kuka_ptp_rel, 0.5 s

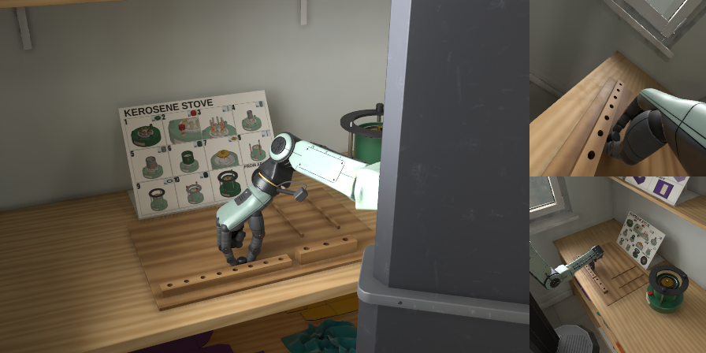R joints -50 6 83 35 -78 -76, 268 419 32, 0 0 -100, -53 85 0, 8, tips 20 36 149, 21 74 151, 8 52 90, -14 48 80. Torso joints 830. Base. Camera -787 89 721, 88 23 -41, 24 -97 -2

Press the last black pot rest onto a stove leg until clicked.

PTP_REL {A1 1.04, A2 -0.57, A3 3.49, A4 -0.47, A5 -1.83, A6 2.51}
GRIP(0.0)
SET_thumb({thumb_x 1.9, thumb_y 15.7, thumb_z -5.3})
SET_index({index_x 3.2, index_y -19.1, index_z -6.8})
SET_middle({middle_x 0.1, middle_y 0.8, middle_z -6.8})
SET_ring({ring_x 0.0, ring_y -0.5, ring_z -5.0})
